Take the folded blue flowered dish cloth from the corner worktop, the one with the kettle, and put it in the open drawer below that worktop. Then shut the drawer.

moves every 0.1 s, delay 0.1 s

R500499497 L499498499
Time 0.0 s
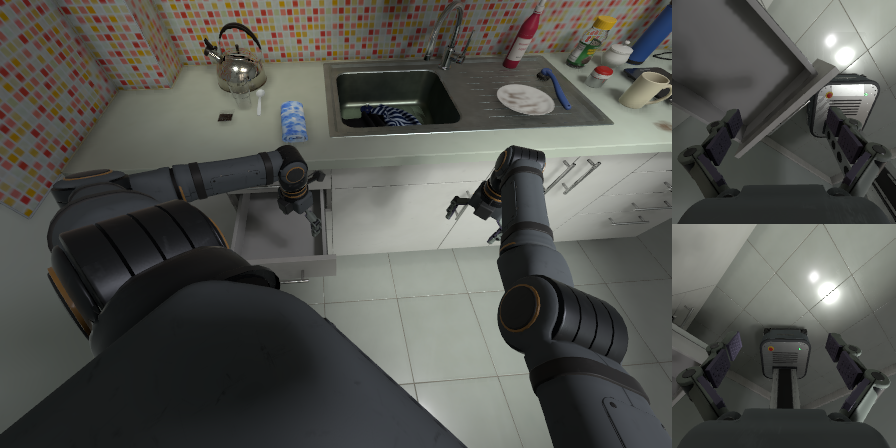C557 R588648338500600500576500435106e562580261 L474659349500600500576500435106e407582307

L499495505501498500500
L499489515502495501500
L498481530504490501500
R499498498 L497473543506486502500
L496467552507483501500
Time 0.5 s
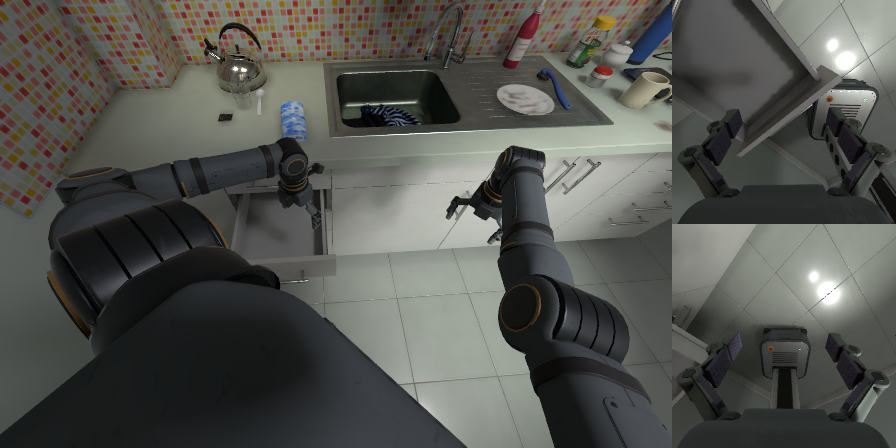C557 R588648338500600500576500435106e562579261 L473655355500600502580502440106e408582308

L496464557508481501500
L495463559509479500500
L495463559510479499500
L493464560510479498500
L492466560511479498500
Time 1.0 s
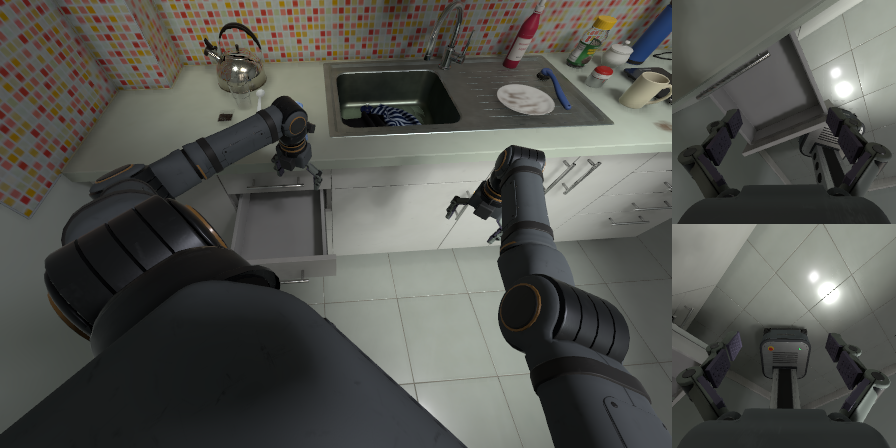C557 R588648338500600500576500435106e562579261 L471642379497599512593507463106e415585313

L491468562511480497500
L491470563512480496500
L491471563512481496500
L490472564513482496500
L490472564514483497500
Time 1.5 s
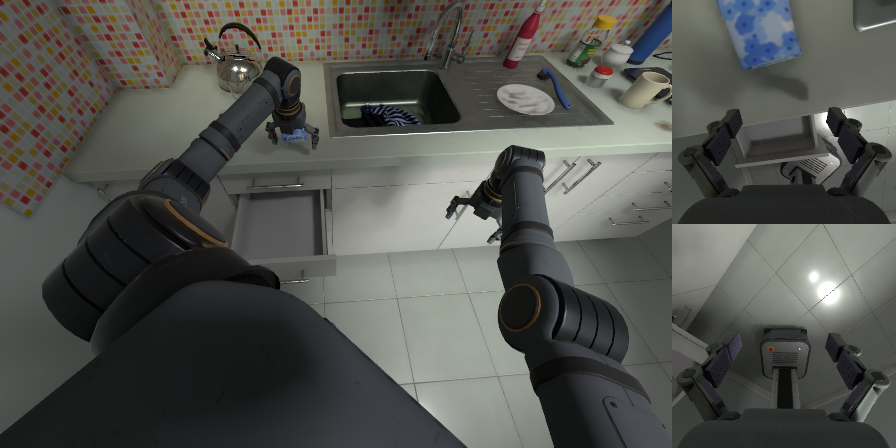C557 R588648338500600500576500435106e562579261 L468630404498597525599505491106e427589320

L490473563515483497500
L492476556514485497500
L493480545512487498500
L495485530509491499500
L497491516
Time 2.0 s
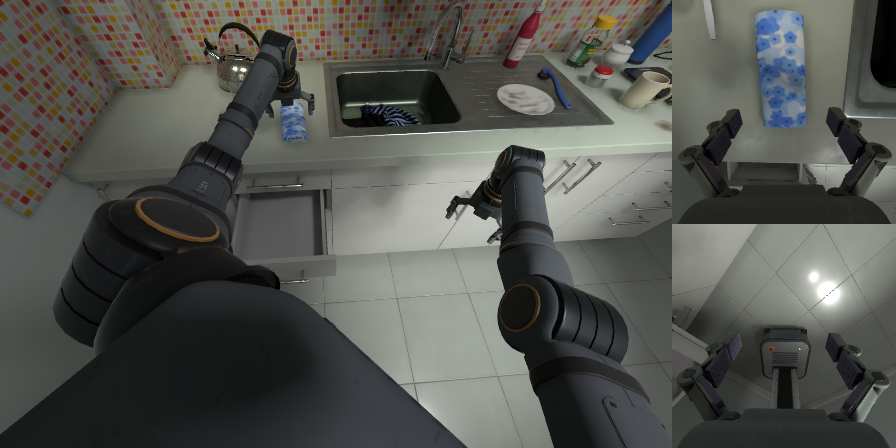C557 R588648338500600500576500435106e562579261 L465621426496592538599500511106e442587328

hold
L500497501
hold
hold
L498506508
L496516518502500500500
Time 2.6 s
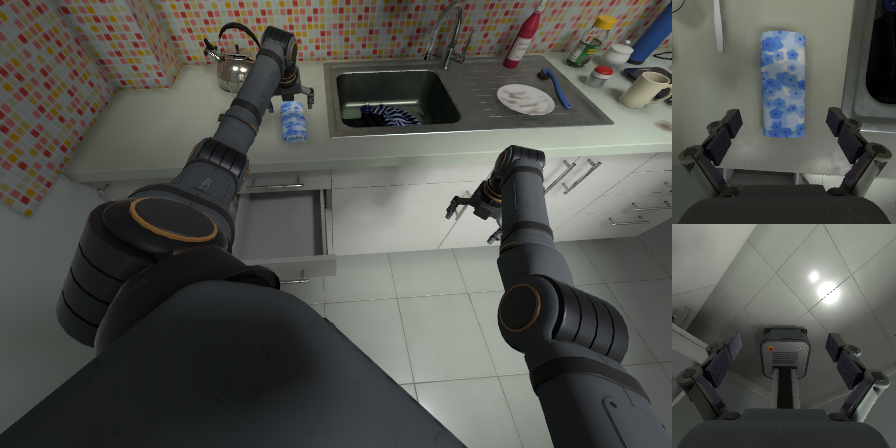C557 R588648338500600500576500435106e562579261 L464619430494591542599499516106e445586330

L495530524
R500499497 L495540524502501501500
L497541517502501501500
L499535508
L500522502
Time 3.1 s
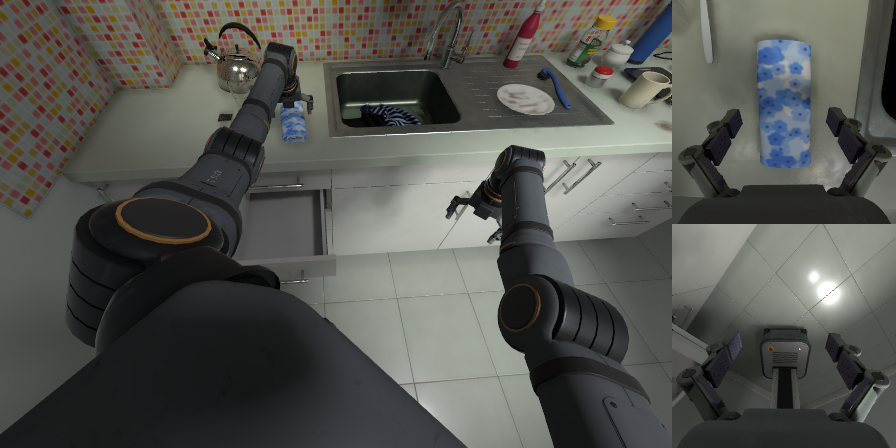C557 R588648338500600500576500435106e562579261 L462631439494590543599499515106e454582333

hold
hold
L500499497500500500460
L500498497500500500460
L500498497500500500460
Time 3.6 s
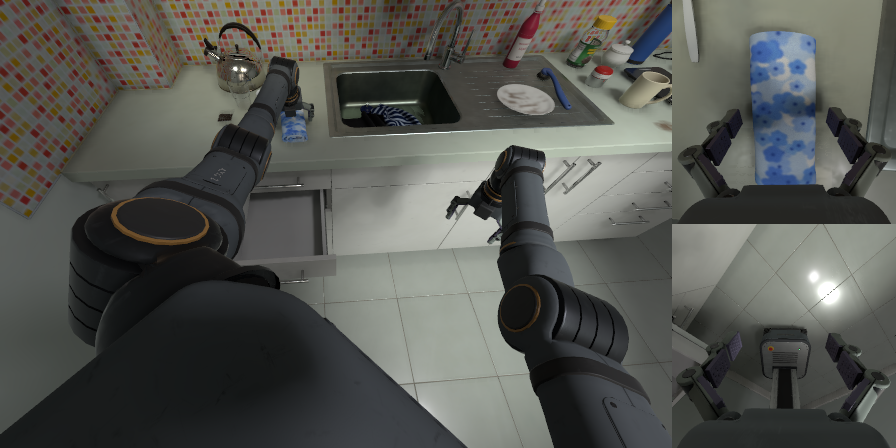C557 R588648338500600500576500435106e562579261 L462637440494590544599500515106e456582333

hold
hold
hold
L499498497500500500460
L500498497500500500460
L500498497501500500490
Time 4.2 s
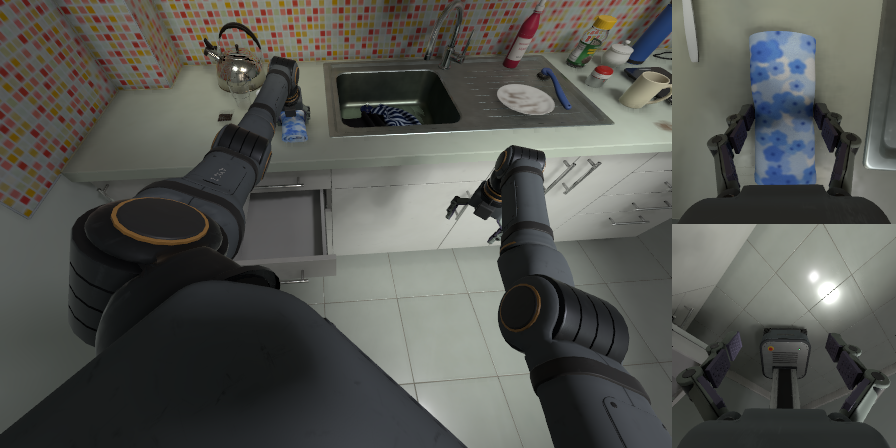C557 R588648338500600500576500435106e562579261 L462637440494590544599500515072e456582333

L500498497501500500490
L499500497500500500490
L499499498500500500490
L499499498500500500490
L499500497500500500490
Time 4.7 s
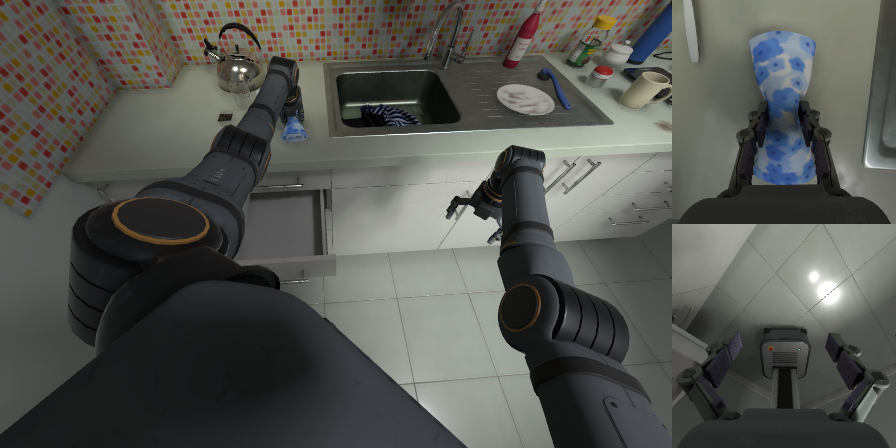C557 R588648338500600500576500435106e562579261 L462637440494589544599499515039e456582333

L499500497500500500490
L499500497500500500490
L499500497500500500490
L500500497500500501490
L500500497500500501490
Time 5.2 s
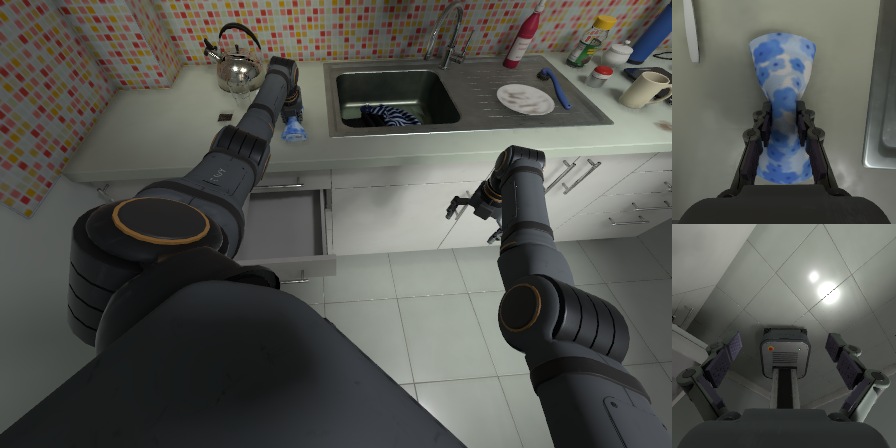C557 R588648338500600500576500435106e562579261 L462637440494589545599499515028e456582333

hold
hold
L499500497499499500490
L499500498499499500490
L500500498500500500490
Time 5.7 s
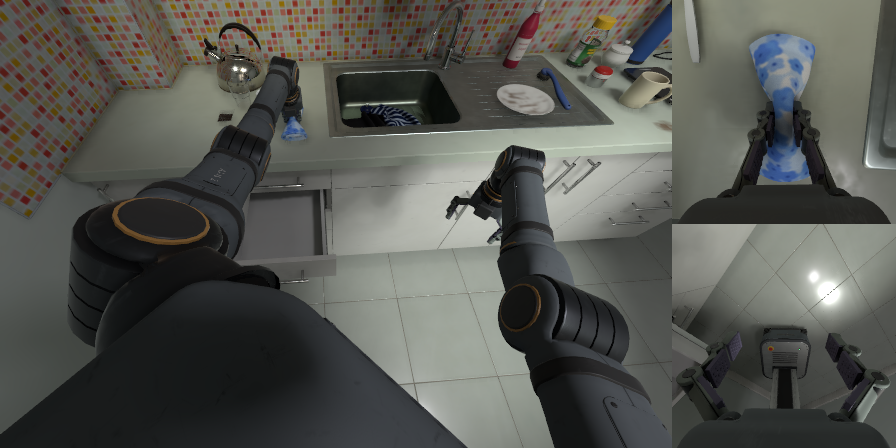C557 R588648338500600500576500435106e562579261 L462637440494589544599500515019e456582333

L500500497500500500491
L500500497500500500491
L500498497500500500492
L500492497
L500484497
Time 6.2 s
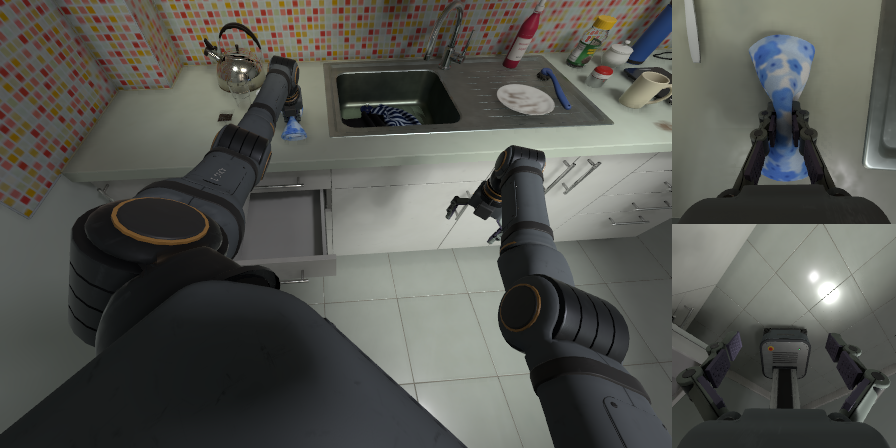C557 R588648338500600500576500435106e562579261 L462637440494589544599500515016e456582334

L500471495
L500459492
L500455487
L500456483
L501465483
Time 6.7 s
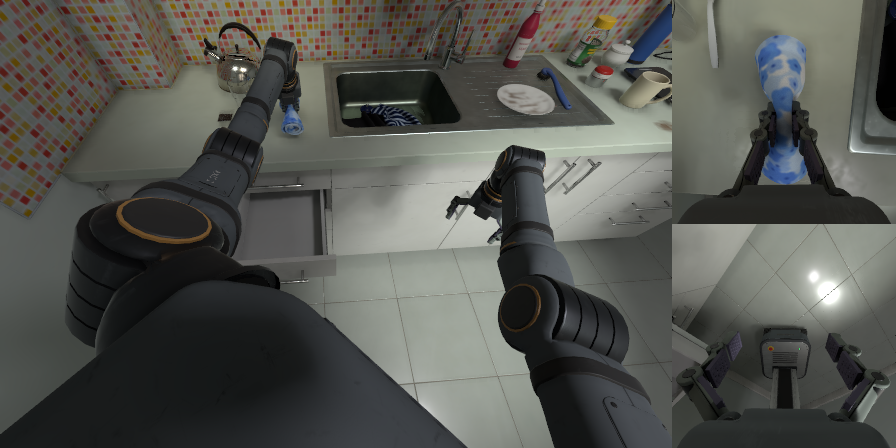C557 R588648338500600500576500435106e562579261 L462624438493589545599500515016e452583333

L501474484
L501485488
hold
L500496496
hold
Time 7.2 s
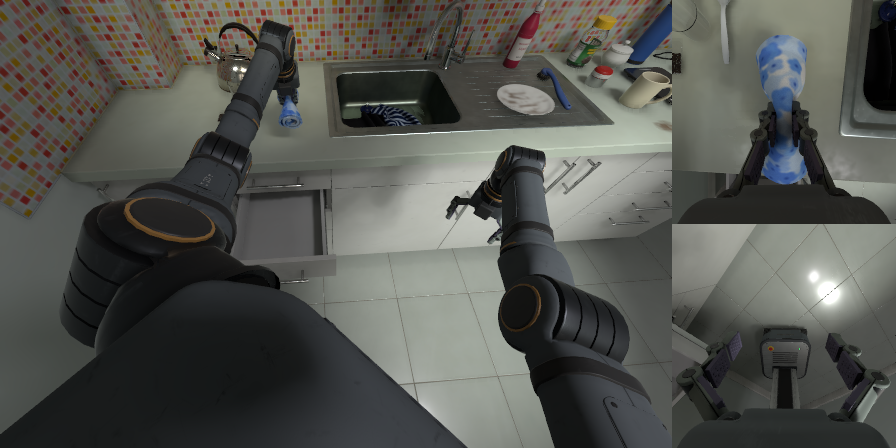C557 R588648338500600500576500435106e562579261 L463617434494589544599500515016e447584331

hold
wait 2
L500497497
L500497496
L499497496
hold
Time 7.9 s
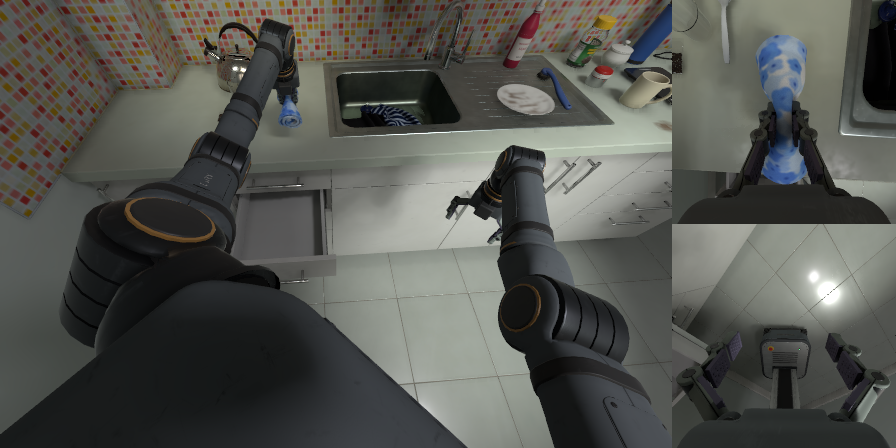C557 R588648338500600500576500435106e562579261 L463616433493590544599500515016e446584331

hold
L500498498
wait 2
L501498496
L502498486500499501500
L503497472499498504500
L504495454499497507500
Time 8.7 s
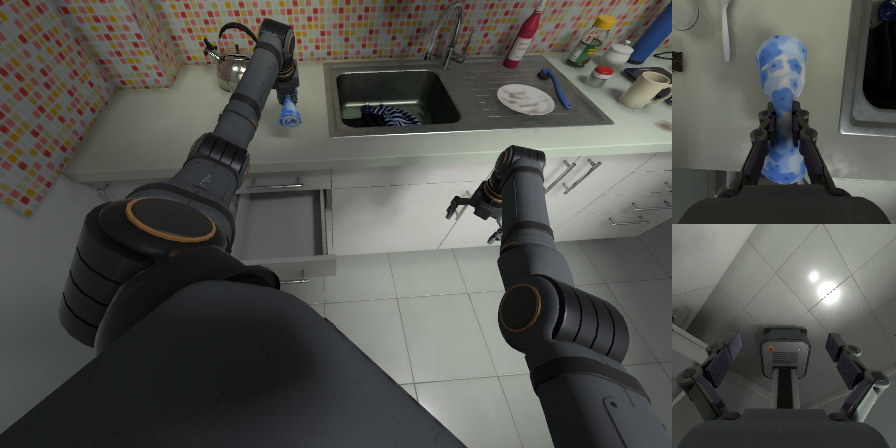C557 R588648338500600500576500435106e562579261 L463616432493590544599500515016e445585330

L505494440498497510500
L505494431498496511500
L505495426498496511500
L505497425498496511500
L505500425498497511500
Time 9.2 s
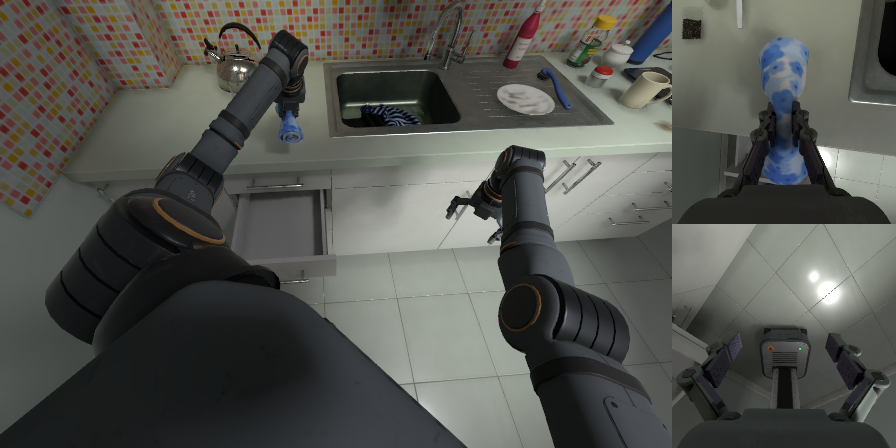C557 R588648338500600499576500435106e562579261 L465614411481588543597512519015e431589323

L504505425498497510500
L502510426498497509500
L501520429497498508500
L499530434497499507500
L497541442496500504500
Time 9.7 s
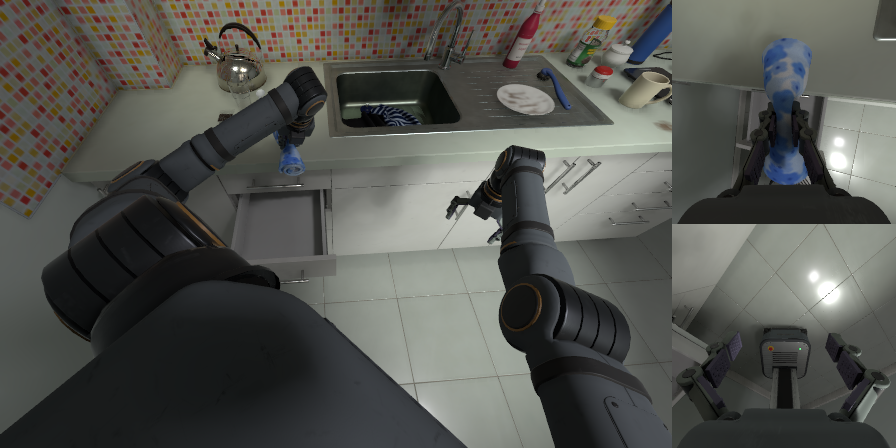C557 R588648338500600499576500435106e562579261 L467616385469585542595524522015e418586316

L494551451496501502500
L491559464495501499500
L489565475495502497500
L487568487496502496500
L486569495496503495500
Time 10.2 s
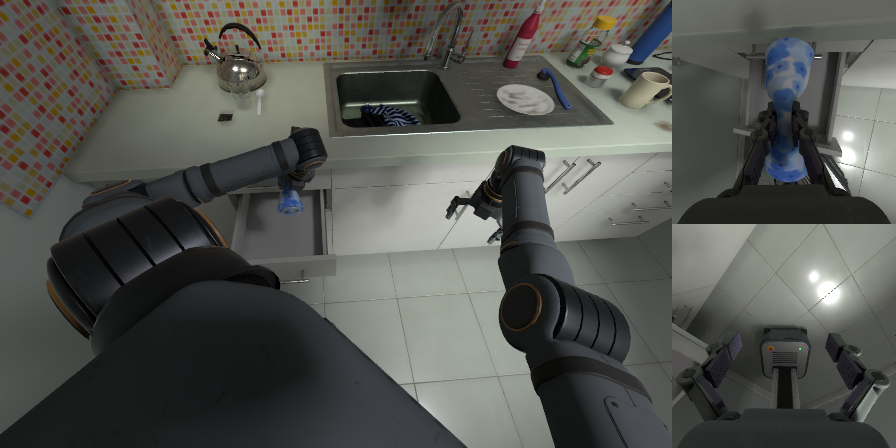C557 R588648338500600500576500435106e562579262 L465638365466586538594528519015e411589307

L485569503497503493500
L483568508498504492500
L482567513499504491500
L481566517501504490500
L481565520502505489500
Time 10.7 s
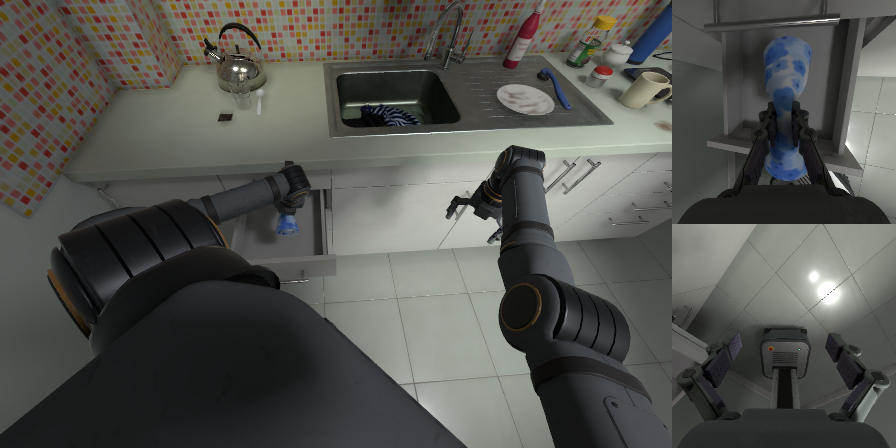C557 R588648338500600500576500435106e562579262 L460663366474590535596522515015e411597297

L480564521504505488500
L480563521505505488500
L481561521506505489500
L485554517506504491500
L490546512505503494500
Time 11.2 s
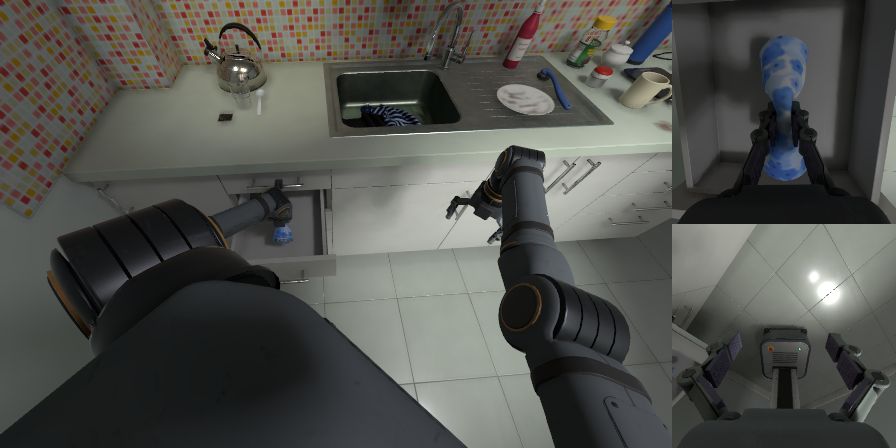C557 R588648338500600500576500435106e562579262 L451693375491592539599506510015e416605291

L494536507503502496500
L497529504502501497540
L499518502501501498540
L500509501501501499540
L500502500501500500540
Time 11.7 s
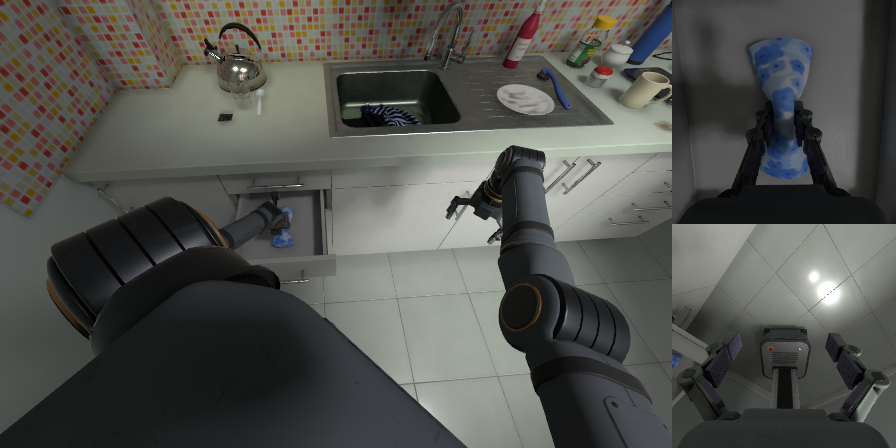C557 R588648338500600500576500435106e562579261 L448708378497591542600500507027e425612291

L501499500501500500540
L500499499500500500540
L500499499500500500531
hold
hold
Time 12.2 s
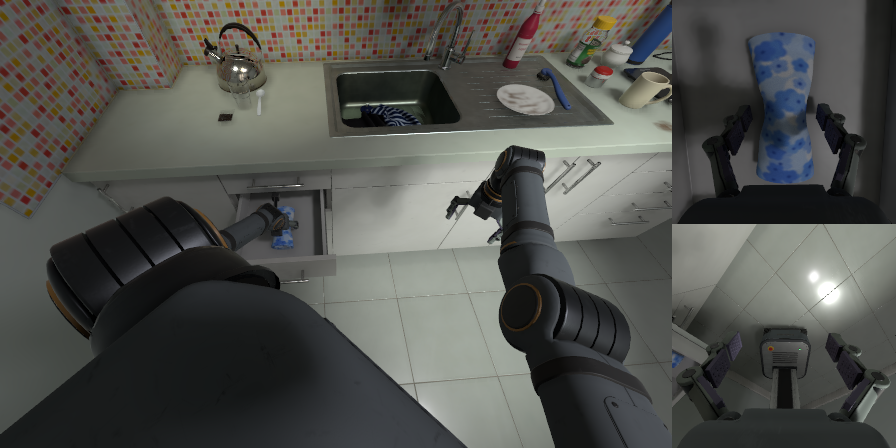C557 R588648338500600500576500435106e562579262 L448709378497590543600500507092e425612291

L500498499
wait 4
L500499500
hold
hold
hold
L501486498
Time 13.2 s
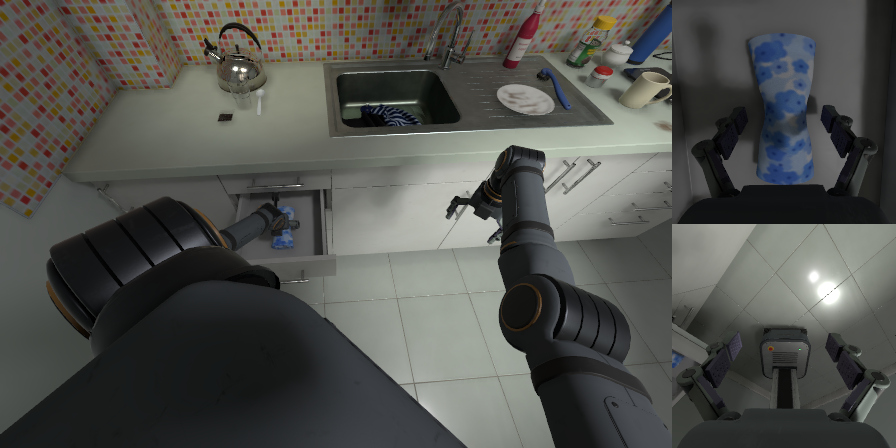C557 R588648338500600500576500435106e562579262 L448709379497590543600500507095e426612291

L502473495501500500497
L505458486502499502500
L509450474503499504491
L514450460504499505500
L517454449505499505483
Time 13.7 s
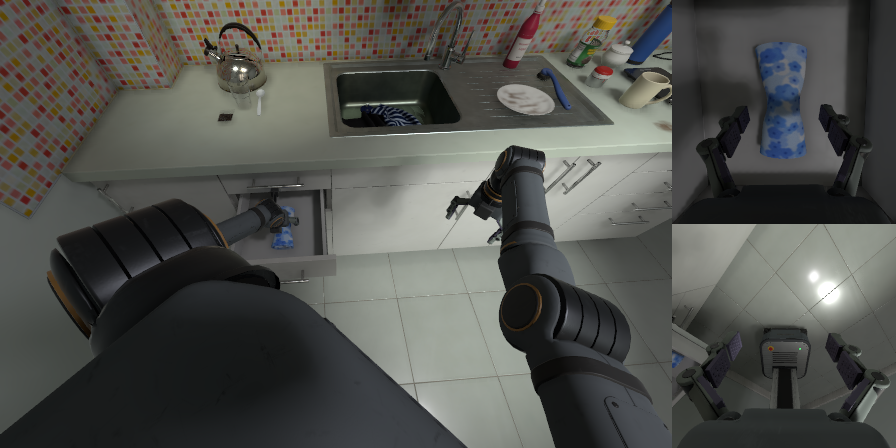C557 R588648338500600499576500435106e562579261 L450697374495589545600502508087e417607289

L517459442506499504500
L516463438506499503476
L513467435506499502500
L511472432506500500468
L507479430506500499500
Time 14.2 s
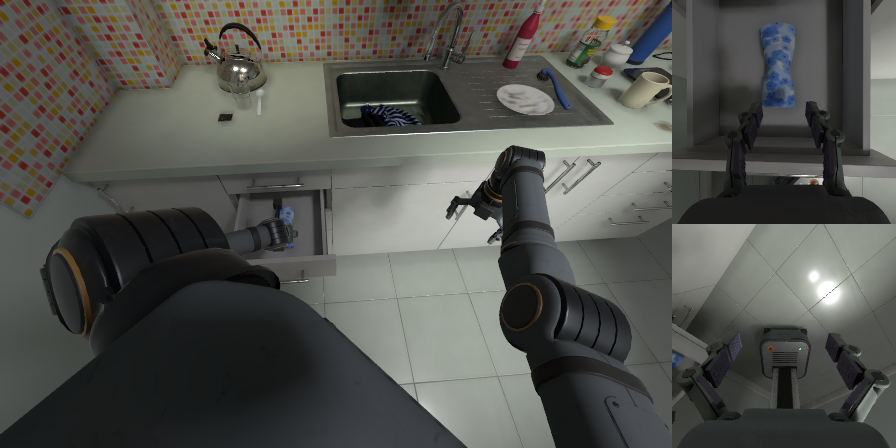C557 R588648338500600499576500435106e562579262 L456682351490585551599506509055e404597281

L503488429505500498469
L498503435504500498500
L493517444503499498487
L489531462503498499500
L488538480
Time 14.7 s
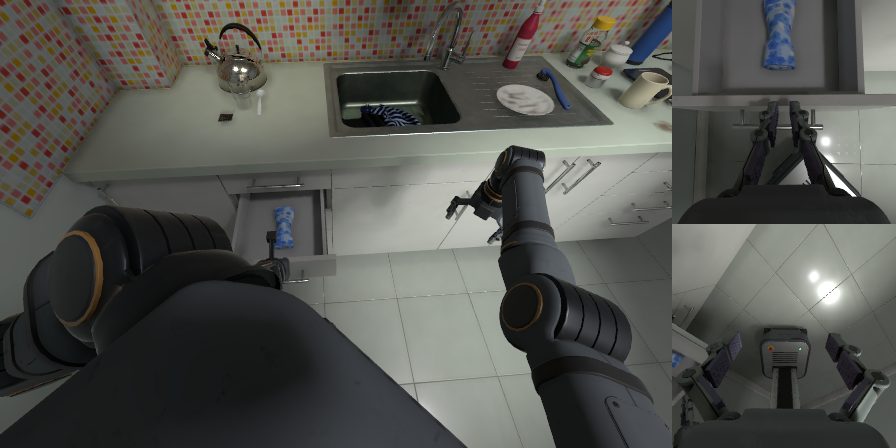C557 R588648338500600500576500435106e562579262 L456681327492582557599503510015e401595257

L490533496502498500500
L493522507
L496510511501499500500
L498504513
L499500513501500500500
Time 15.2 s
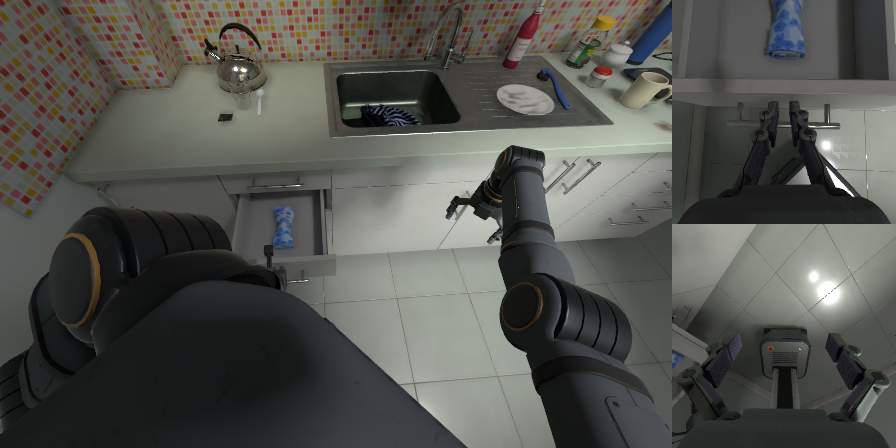C557 R588648338500600500576500435106e562579262 L453692326491581558599503512015e407600248

L499499514
L498499522502500500500
L498499531
L497499546504500500500
L496499558504500500500
